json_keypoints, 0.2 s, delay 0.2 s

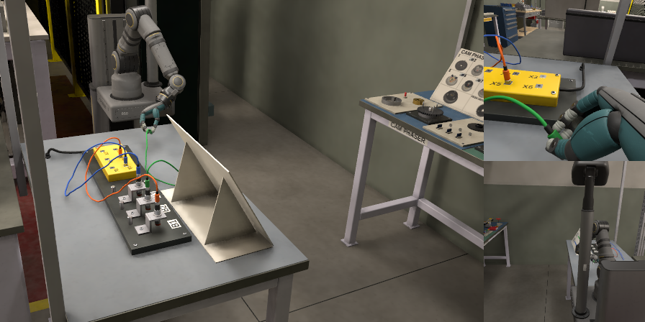R 513 -33 964, 60 -19 -78, -30 -95 0, 7, tips 14 29 104, 18 50 105, 4 48 106. Base. Camera 2237 -547 1702, -80 42 -43, 45 89 5
{"arm": {"points": [441.1, -10.7, 1057.6, 516.9, -20.3, 964.1, 508.8, -46.0, 964.1], "thumb": [13.5, 29.2, 104.2], "index": [17.6, 49.8, 104.7], "middle": [3.5, 47.8, 105.7]}, "base": [0.0, 0.0, 0.000]}

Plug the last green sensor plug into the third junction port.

{"arm": {"points": [439.9, -102.5, 1032.6, 547.6, -121.1, 982.0, 543.1, -140.5, 983.6], "thumb": [13.8, 38.5, 101.0], "index": [17.3, 44.8, 103.0], "middle": [3.7, 43.3, 103.6]}}
